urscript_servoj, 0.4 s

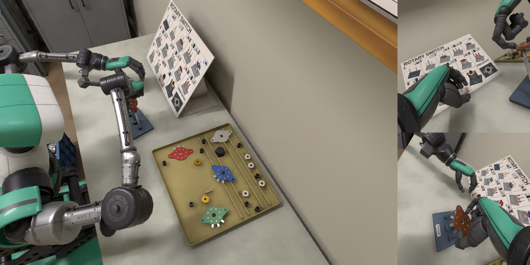R joints 135 28 -77 102 103 -73 21, 494 67 126, -4 0 -100, 50 86 -2, 31, tips 16 15 110, 16 78 110, 6 45 63, -10 43 56, -22 42 51. L joints 112 97 -79 134 74 -20 35, 570 224 78, 50 -43 -75, -75 22 -63, 20, tips 15 -30 124, 21 -64 125, 4 -65 125, -12 -65 122, -27 -67 109. Torso joints 52. Base. Camera 432 -577 806, 27 51 -82, 89 -45 2
servoj([2.3621, 0.4861, -1.3418, 1.7835, 1.7901, -1.2716, 0.3651]) # right
rq_move(172) # right
set_thumb([0.016, 0.015, 0.110]) # right
set_index([0.016, 0.078, 0.110]) # right
set_middle([0.006, 0.045, 0.063]) # right
set_ring([-0.010, 0.043, 0.056]) # right
set_little([-0.022, 0.042, 0.051]) # right
servoj([1.9567, 1.6985, -1.3736, 2.3314, 1.2993, -0.3501, 0.6066]) # left
rq_move(203) # left
set_thumb([0.015, -0.030, 0.124]) # left
set_index([0.021, -0.064, 0.125]) # left
set_middle([0.004, -0.065, 0.125]) # left
set_ring([-0.012, -0.065, 0.122]) # left
set_little([-0.027, -0.067, 0.109]) # left
set_torso([0.052])
set_base([0.000, 0.000, 0.0000])

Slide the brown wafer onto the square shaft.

servoj([2.3626, 0.4856, -1.3411, 1.7819, 1.7910, -1.2724, 0.3642]) # right
rq_move(212) # right
set_thumb([0.016, 0.020, 0.109]) # right
set_index([0.016, 0.073, 0.109]) # right
set_middle([0.006, 0.046, 0.062]) # right
set_little([-0.021, 0.042, 0.051]) # right
rq_move(202) # left
set_thumb([0.015, -0.029, 0.124]) # left
set_middle([0.004, -0.064, 0.125]) # left
set_base([0.000, 0.000, -0.0001])
